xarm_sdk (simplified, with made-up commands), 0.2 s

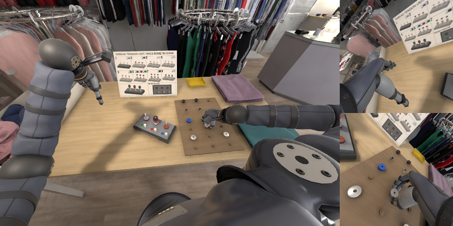R 351 -396 38, 0 0 -100, 97 -25 0, 23, tips 15 27 125, 24 65 126, 6 65 125, -10 40 65, -22 40 58. L 609 47 238, 0 0 -100, -100 0 0, 96, tips 15 12 123, 21 -106 124, 4 -106 125, -13 -107 122, -28 -104 102. Base. Camera 120 -38 544, 59 -32 -74, -47 -88 0
right.set_servo_cartesian([350.7, -396.3, 37.7, -179.9, 0.0, 75.8])
right.set_gripper_position(202)
right.move_thumb(15.2, 27.4, 124.7)
right.move_index(24.1, 65.5, 125.8)
right.move_middle(6.3, 65.0, 125.3)
right.move_ring(-9.7, 40.1, 64.9)
right.move_little(-21.7, 39.6, 58.3)
left.set_servo_cartesian([609.0, 47.0, 237.5, 179.9, 0.0, -90.0])
left.set_gripper_position(850)
left.move_thumb(15.0, 12.0, 123.1)
left.move_index(21.1, -105.6, 124.2)
left.move_middle(4.0, -106.2, 125.3)
left.move_ring(-12.6, -106.9, 121.5)
left.move_little(-28.1, -104.4, 102.2)
base.move(0.0, 0.0, 0.0)

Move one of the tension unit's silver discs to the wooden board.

right.set_servo_cartesian([348.6, -395.9, 34.8, -179.9, 0.0, 75.8])
right.set_gripper_position(184)
right.move_thumb(15.3, 29.4, 124.2)
right.move_index(23.8, 64.2, 125.4)
right.move_middle(6.3, 64.3, 124.2)
right.move_ring(-9.7, 40.2, 65.0)
right.move_little(-21.5, 39.6, 58.4)
left.set_servo_cartesian([609.1, 47.0, 237.5, 179.9, 0.0, -90.0])
